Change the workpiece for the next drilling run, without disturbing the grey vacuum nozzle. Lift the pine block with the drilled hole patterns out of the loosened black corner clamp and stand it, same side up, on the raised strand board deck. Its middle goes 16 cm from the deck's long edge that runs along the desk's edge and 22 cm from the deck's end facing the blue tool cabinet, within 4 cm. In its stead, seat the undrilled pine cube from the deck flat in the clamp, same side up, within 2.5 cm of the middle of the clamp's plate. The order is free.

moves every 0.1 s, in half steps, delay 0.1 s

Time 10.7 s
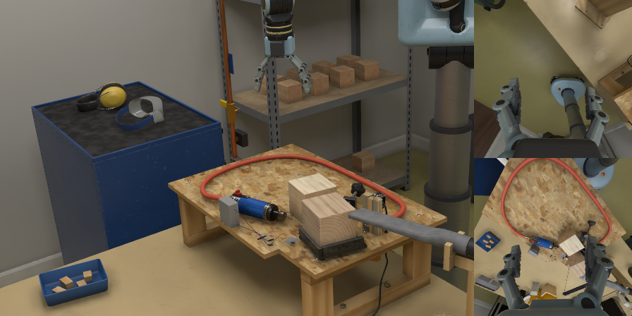C523 R520633660500600500597500476104e510531725 L669668559500600500403500524104e688620636

hold
E493490
E478469
E461446
E454436
E463448
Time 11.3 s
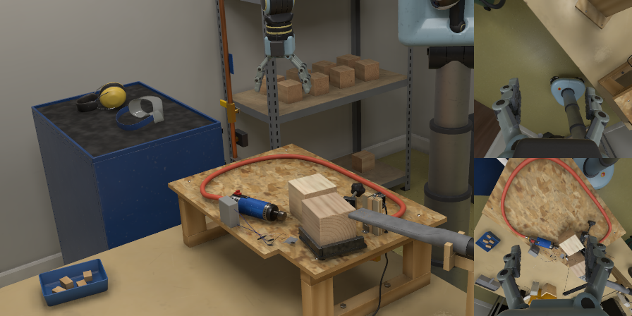C523 R520633660500600500597500476104e510531725 L669668559500600500403500524104e688620636

hold
hold
hold
hold
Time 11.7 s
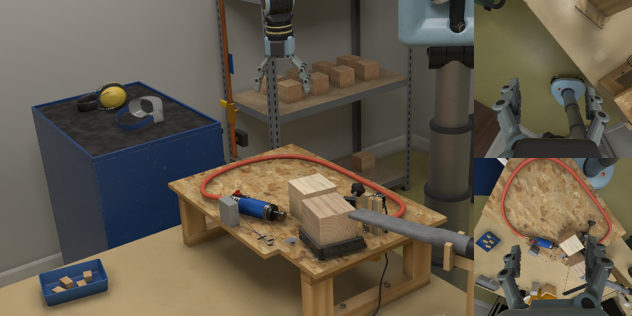C523 R520633660500600500597500476104e510531725 L669668559500600500403500524104e688620636

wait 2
R507496505500504500500
R515492511502510501500
R531484519504518500500
R545478528505526498500 L501498503
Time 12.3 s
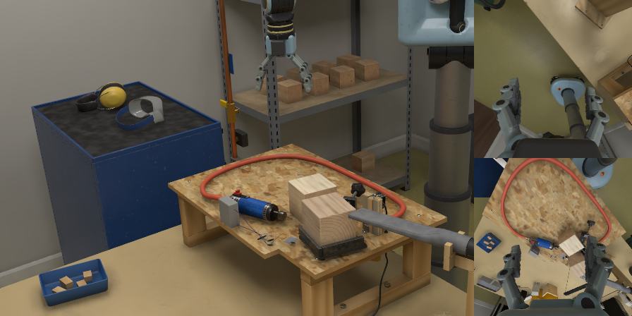C523 R521633661500600500596500473104e510531726 L668668559500600500403500524104e688619636

R555472534506532496500
R558470537506534496500
R558468537508534497500
R558470537509536495500
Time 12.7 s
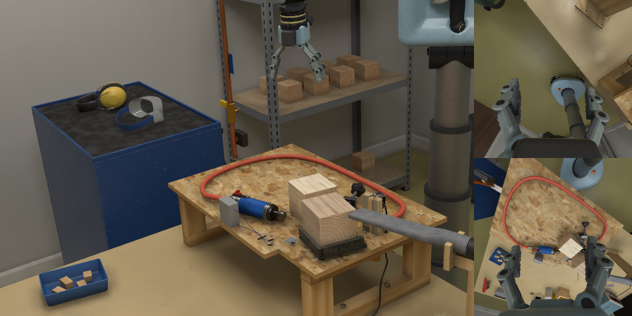C523 R531627667502600504589500454104e510530731 L669668559500600500403500524104e688620636

R561470536507536494500
R563470535507536494500
R558470533507532494500
R554472527505530493500
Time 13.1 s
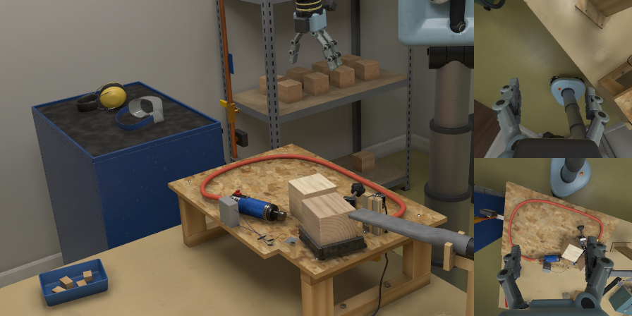C523 R543621674506600507575500434104e511528735 L668668559500600500403500524104e688620636

R542482520504522495500
R527490513503514497500
R512496507502508496500
hold
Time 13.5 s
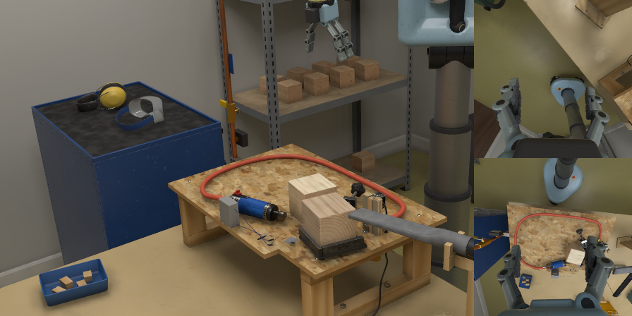C523 R551617679510599509563501422104e515522735 L669668559500600500403500524104e688620636

hold
hold
hold
hold
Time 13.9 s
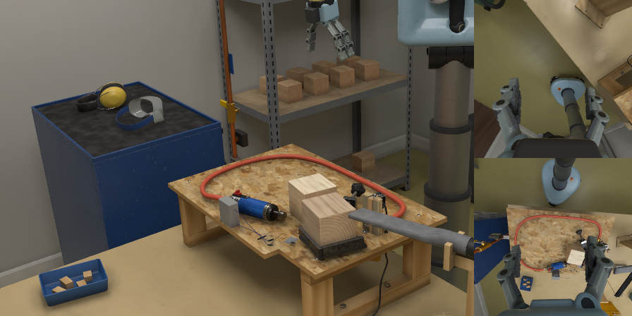C523 R552617679511599509562500421104e513524737 L668668559500600500403500524104e688620636

hold
R500498500
hold
hold
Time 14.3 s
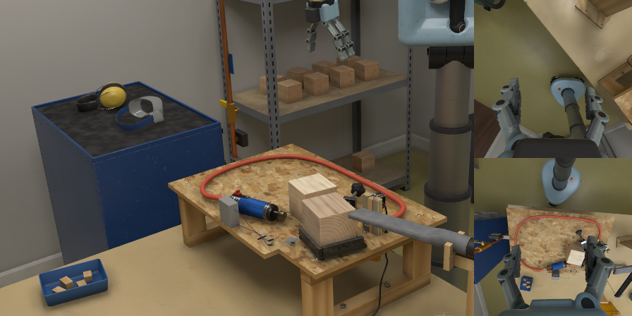C523 R552617679511599509562500421104e514524737 L668668559500600500403500524104e688620636

R502500501
hold
hold
E506500
E524501
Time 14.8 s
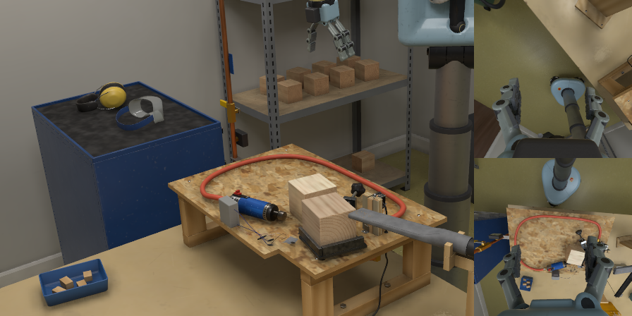C523 R552617679511599509562500421104e514524736 L668668559500600500403500524104e688620636

E553502
E586503
E618504
E642505
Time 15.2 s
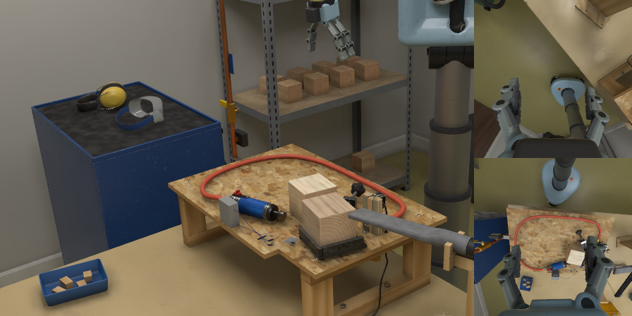C523 R552617679511599509562500421104e514524736 L669668559500600500403500524104e688620636

E659506
E666506
E664506
E652505
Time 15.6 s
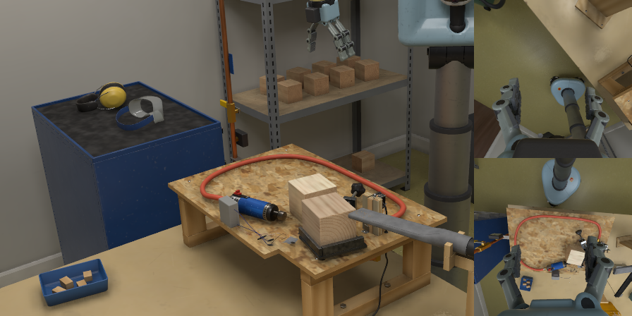C523 R552617679511599509562500421104e514524736 L669668559500600500403500524104e688620636

E631504
E603503
E568502
hold
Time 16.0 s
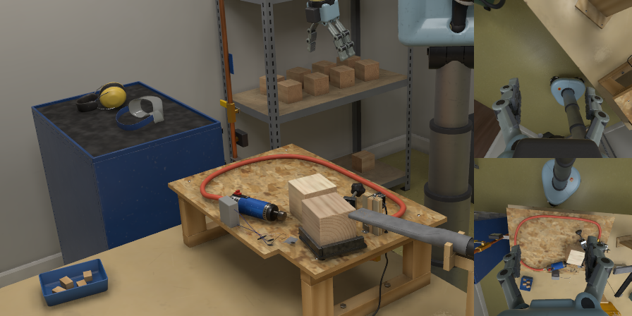C523 R552617679511599509562500421104e514524736 L669668559500600500403500524104e688620636

hold
hold
hold
hold
hold
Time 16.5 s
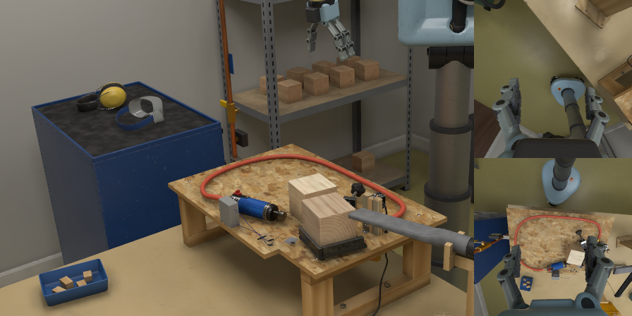C523 R552617679511599509562500421104e514524736 L669668559500600500403500524104e688620636

hold
E492501
E472502
E442504
E409506
E379509
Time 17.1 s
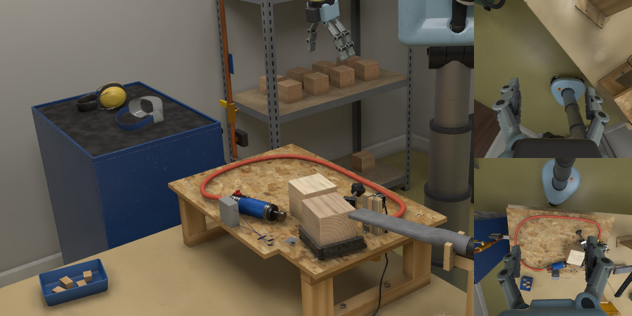C523 R552617679511599509562500421104e514524736 L669668559500600500403500524104e688620636

E355510
E340511
E336512
E341511
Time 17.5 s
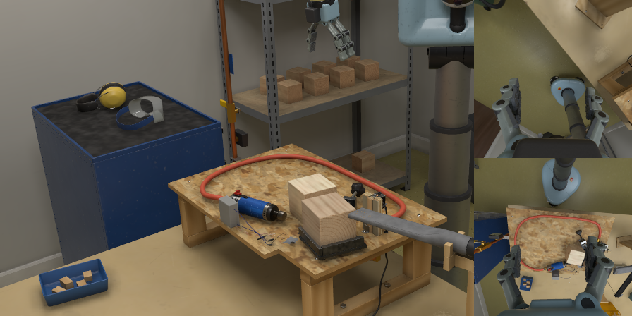C523 R552617679511599509562500421104e514524736 L669668559500600500403500524104e688620636

E357510
E381508
E413506
E448504
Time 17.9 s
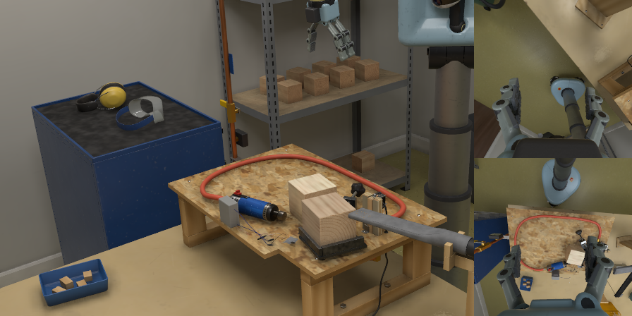C523 R552617679511599509562500421104e514524736 L668668559500600500403500524104e688620636

hold
hold
hold
hold
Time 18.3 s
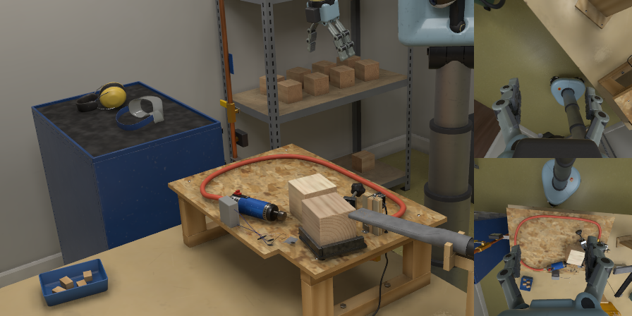C523 R552617679511599509562500421104e514524736 L669668559500600500403500524104e688620636

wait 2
R503492504501510498500
R503484508504520497500
R503482508504526496500
R501486507503528495500
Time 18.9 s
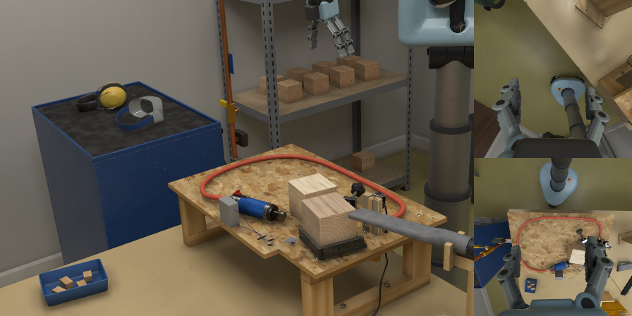C523 R552615679513599509555500416104e512526739 L669668559500600500403500524104e688620636

R503492504503528495500
R504498502503528495500
R504506500504528496500
R506512496503528495500
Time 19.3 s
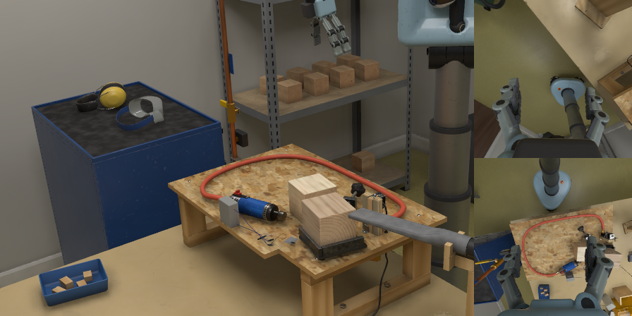C523 R553614680519598507537500407104e507538744 L668668559500600500403500524104e688620636

R504520496503528495500
R504524493501528494500e473682505
R505530489501528494500e486696493
R507534486501528494500e496596494
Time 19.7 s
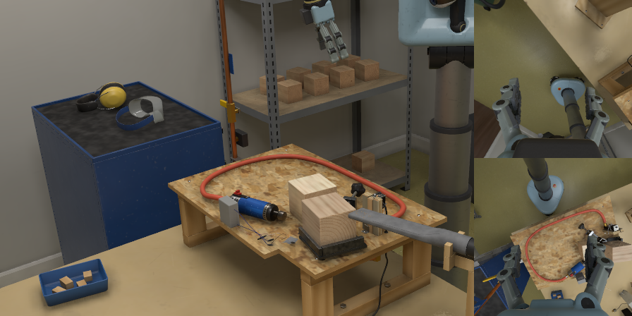C523 R554619678525597504515500401104e502571745 L668668559500600500403500524104e688620636

R509536487502528496500e501480503
R512532486502528496500e496440503
R514532485498528495500e500472500
R513532482496528494500e502534501
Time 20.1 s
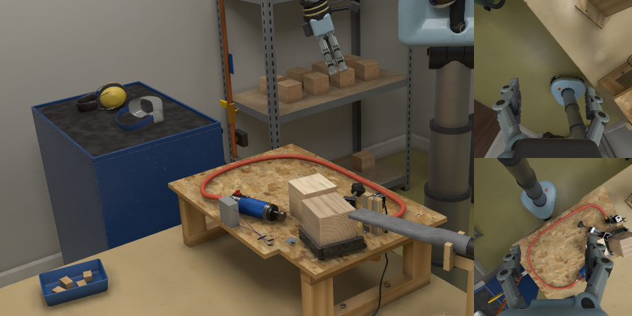C523 R556626675529596500495501400104e502567745 L669668559500600500403500524104e688620636

R512530481497528492500e503580504
R512526479499528493500e513618502
R516522477498528495500
R519522476497528496500
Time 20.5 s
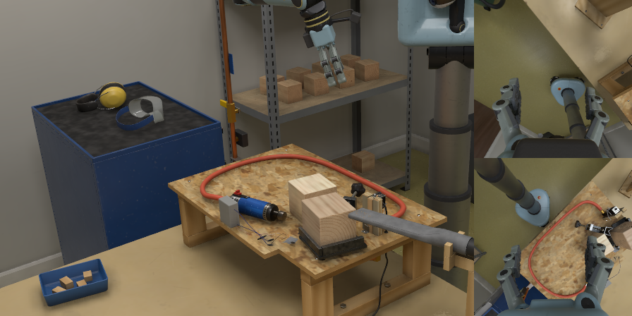C523 R558631671533594493478501402104e503580746 L668668559500600500403500524104e688620636

R514522476497528496500
R511522477498528495500
R509520473498528495500
R508518470496528496500
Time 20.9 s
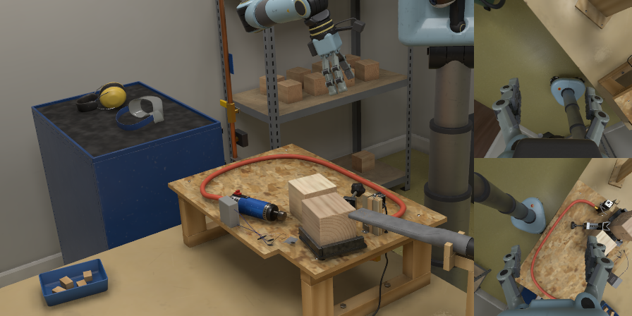C523 R561636666534593486459501409104e508600745 L669668559500600500403500524104e688620636

R509514469496528496500
R507512472497526496500
R505508480498518499500
R502504492498508499500
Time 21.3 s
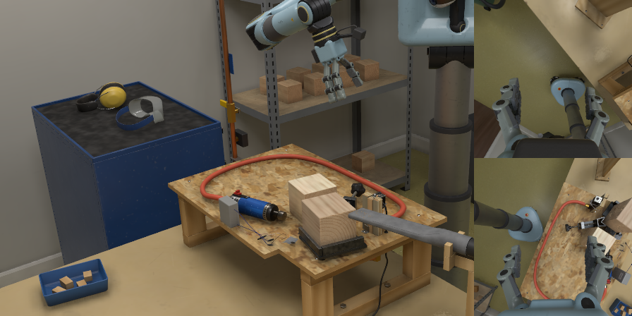C523 R562639660533592477443501418104e514613743 L669668559500600500403500524104e688620636

hold
hold
hold
hold
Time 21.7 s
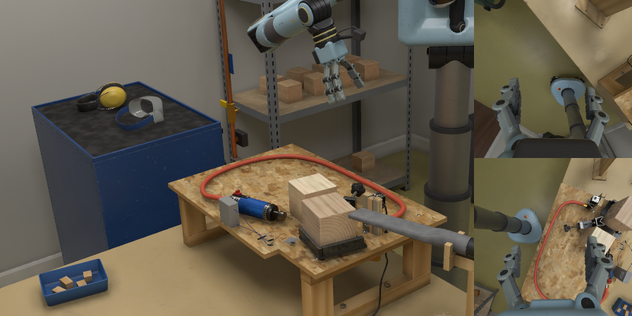C523 R562639660533591476441500419104e515615742 L668668559500600500403500524104e688620636

R496504489500504500500
R491510473500508500500
R480520446500516500500
R472528421499522502500
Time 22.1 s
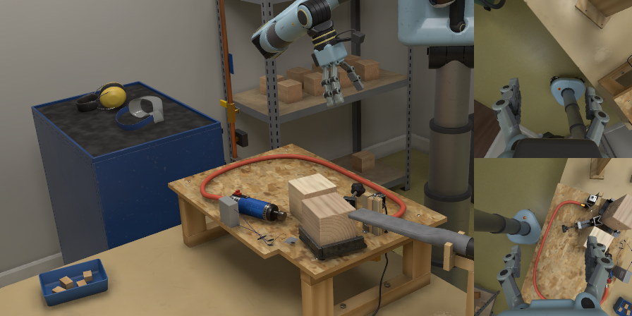C523 R560641655532591474437500422104e521623738 L668668560500600500403500524104e688620636

R470536407499528502500
R471540401501530503500
R470544398501530503500
R469544396503528504500
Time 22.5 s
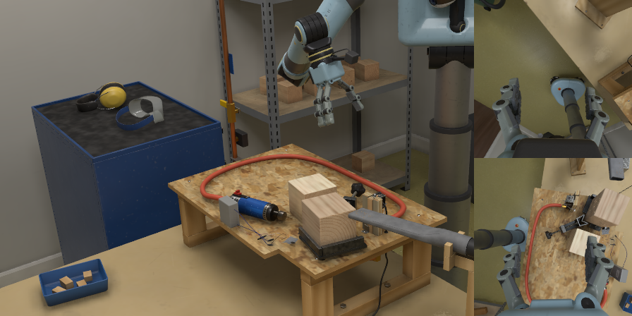C523 R555648638527591470425501434104e535636725 L668668559500600500403500524104e688620636

R468544397502526505500
R470542398504526506500
R469542400504524506500
R469542400505524507500
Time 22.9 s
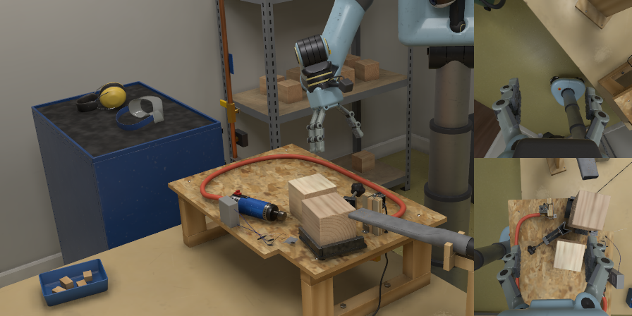C523 R548658614520593469414502450104e552641701 L669668559500600500403500524104e688620636

R470542403507522508500
R470540403507520508500
R471538405507518508500
R474536413507516508500
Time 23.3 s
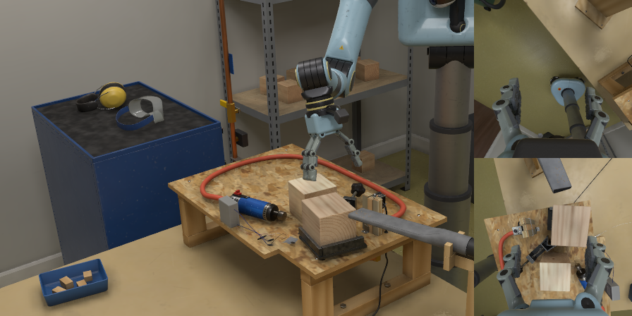C523 R542667595513596474408502462104e558633683 L669668559500600500403500524104e688620636

R483524436504512506500
R488514461502508505500
R493504483
R496502494
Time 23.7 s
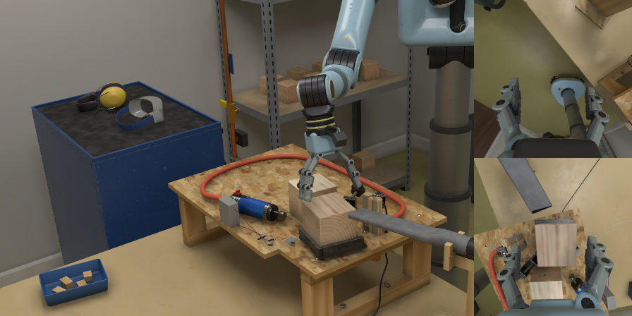C523 R540671586509597477406501467104e560626675 L669668559500600500403500524104e688620636

hold
R500500500
hold
hold
hold
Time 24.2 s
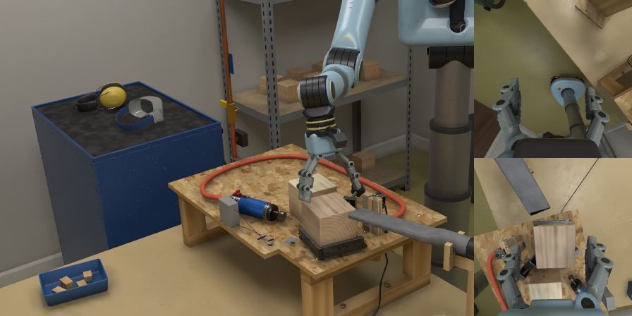C523 R540671585508597476405500467104e560626674 L669668559500600500403500524104e688620636

hold
hold
R499498502
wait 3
R497514505
R496530509500502500500
R496548509
R497554505
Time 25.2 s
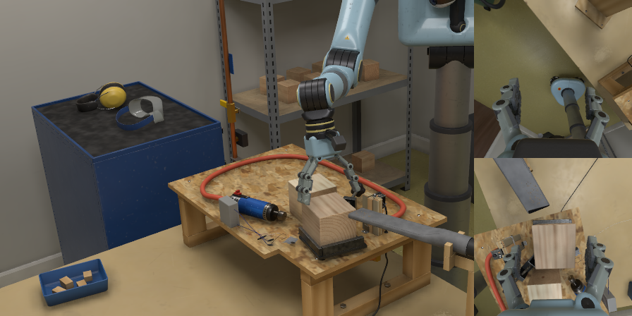C523 R539674586508597476405500468104e560626675 L669668559500600500403500524104e688620636

R500548504
R501530503
R499512502
hold
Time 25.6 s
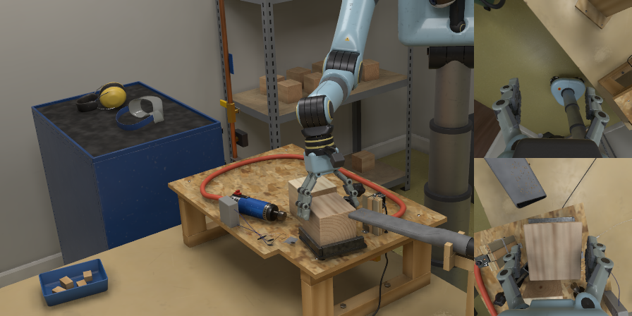C523 R539683587508597476405500468104e560627676 L669668559500600500403500524104e688620636

hold
R500500500500500500464
hold
R502498501
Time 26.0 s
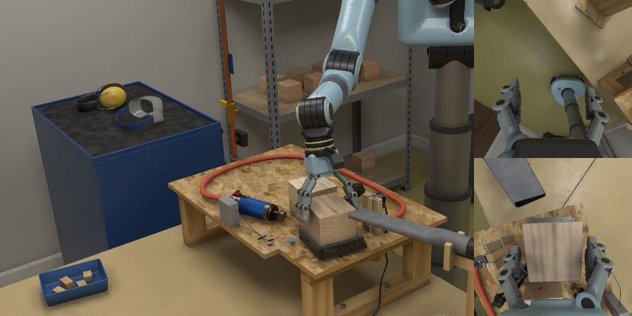C523 R538684587508597476405500468102e560627676 L668668559500600500403500524104e688620636

hold
hold
hold
R502498501
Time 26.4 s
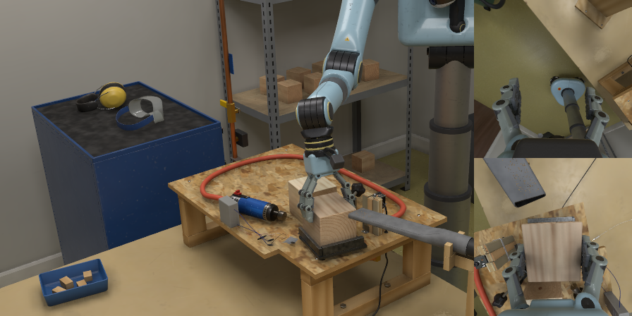C523 R538684587508597476405500468089e560627676 L668668559500600500403500524104e688620636

R501486503
R503472504
R503450504
R503438504
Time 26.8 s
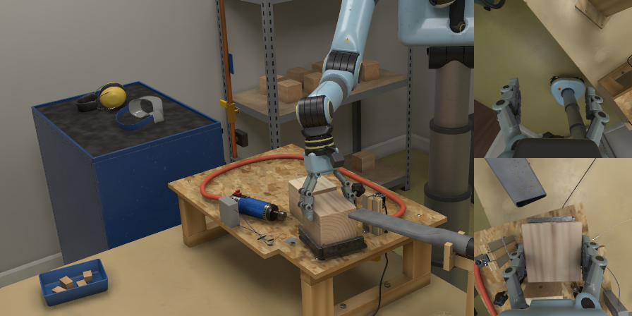C523 R539681587508597476405500468088e560628676 L668668559500600500403500524104e688620636

R503442504
R501458503
R501478503
R500490500
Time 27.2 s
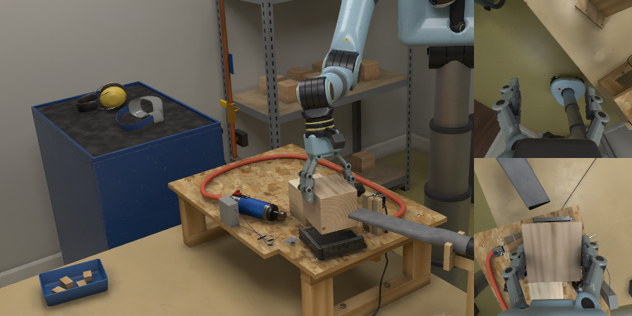C523 R539672587508597476405500468088e560628676 L668668559500600500403500524104e688620636

hold
hold
R501496503
R500488504
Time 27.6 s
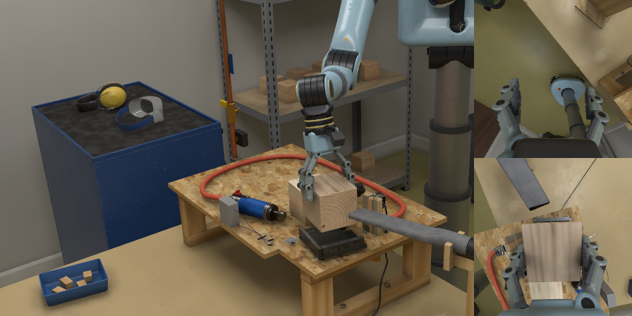C523 R539671587508597476405500468088e559627676 L668668559500600500403500524104e688620636

R500474504500498500500
R496458518500492500500
R491448545500480500500
R486454573500470500500
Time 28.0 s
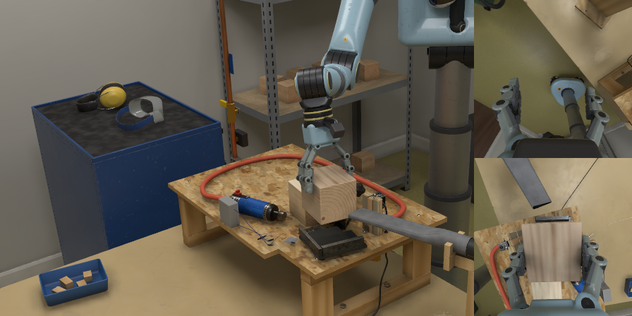C523 R538666589509597476406500465088e559627676 L668668559500600500403500524104e688620636

R486468591500464500500
R485484602501460498500
R488494606503460499500
R488498606503460499500
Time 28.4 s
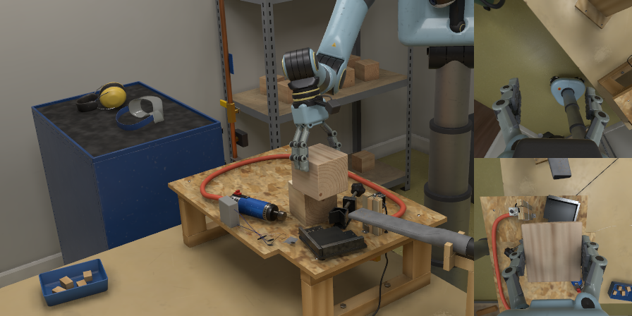C523 R536660607515596478418499443088e551633689 L668668559500600500403500524104e688620636

R485498602503460499500
R482498600503458499500
R482498600501458498500
R484500601501460498500
